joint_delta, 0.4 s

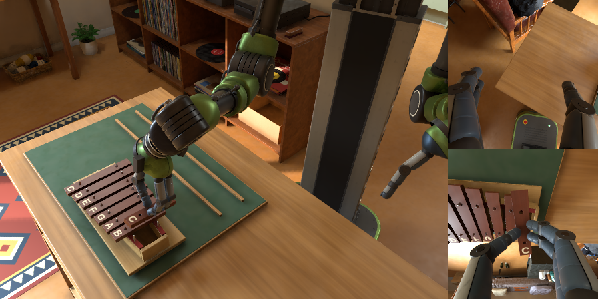R joints -5 32 77 -43 -104 -82, 684 -242 138, 23 -3 -97, 18 98 1, 8, tips 0 -12 144, 12 13 147, -12 13 147. L joints 20 -4 137 49 -103 88, 492 261 236, 59 6 -81, 10 -100 0, 126, tips 0 75 145, 12 -74 147, -12 -74 147. Torso joints 643. Base. Camera 1075 168 752, -66 -38 -65, -50 86 0

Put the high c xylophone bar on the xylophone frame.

R522671168563484585492t500527484i500476488m500476488 L501499502501500500500 B500500500
